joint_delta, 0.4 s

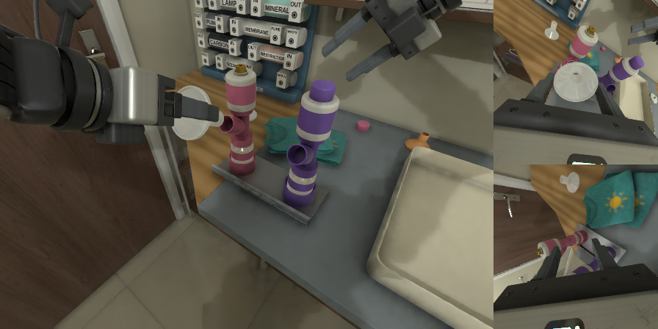R joints 113 74 -91 102 -66 71 -130, 477 -288 253, 44 49 -75, -21 -76 -62, 58. L joints 117 42 -102 130 64 -40 75, 417 -13 226, 53 -65 -55, -64 -73 25, 75. Torso joints 375. Base. Head -15 43. Camera 120 -21 393, 71 -19 -68, -26 -97 0

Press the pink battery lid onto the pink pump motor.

R482519453546226545587500 L505480499503489461524490 B500500500
